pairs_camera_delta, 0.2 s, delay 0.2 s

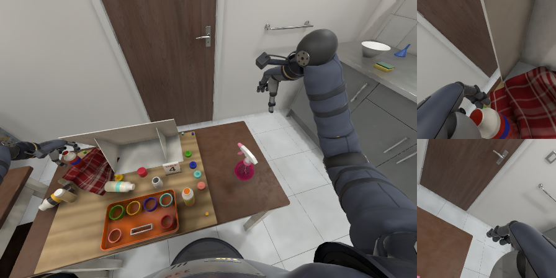R 201 -143 536, 0 64 77, -9 -77 63, 96, tips 15 -12 123, 21 106 124, 4 106 125, -13 107 122, -28 104 102. L -646 85 711, 1 64 77, -14 76 -63, 66, tips 15 -7 124, 24 -87 125, 6 -89 125, -10 -40 66, -21 -39 60. Base. Camera 701, 0 -64 -77

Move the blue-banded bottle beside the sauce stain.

R: position x=+0 y=+0 z=+0 | L: position x=+0 y=+0 z=+0 rotation rx=+0.0 ry=-0.1 rz=+0.1 grip=-12 thumb thumb_x=+0 thumb_y=-7 thumb_z=+0 index index_x=+0 index_y=+6 index_z=+0 middle middle_x=+0 middle_y=+6 middle_z=+0 ring ring_x=+0 ring_y=+0 ring_z=+1 little little_x=+1 little_y=+0 little_z=+0 | base forward=+0 left=+0 turn_left=+0.0
